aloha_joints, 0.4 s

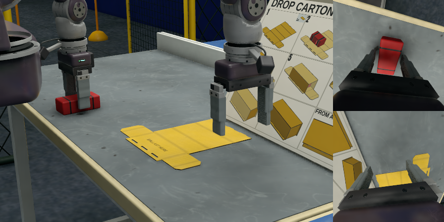R joints -5 50 17 83 1 30 -87, 508 -150 66, 0 1 -100, -100 -1 0, 94. L joints 23 38 33 108 -2 1 -18, 337 306 26, 0 0 -100, -7 100 0, 70. Torso joints 773. Base. Camera -74 -965 416, 44 84 -31, 88 -47 -3
[0.400, 0.662, 0.576, 1.881, -0.027, 0.023, -0.307, 0.74, -0.083, 0.879, 0.292, 1.445, 0.011, 0.525, -1.510, 1.00, 0.773, 0.000, 0.000, 0.000]

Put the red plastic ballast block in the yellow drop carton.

[0.399, 0.673, 0.582, 1.871, -0.031, 0.016, -0.301, 0.74, -0.083, 0.879, 0.292, 1.445, 0.011, 0.525, -1.510, 1.00, 0.773, 0.000, 0.000, 0.000]
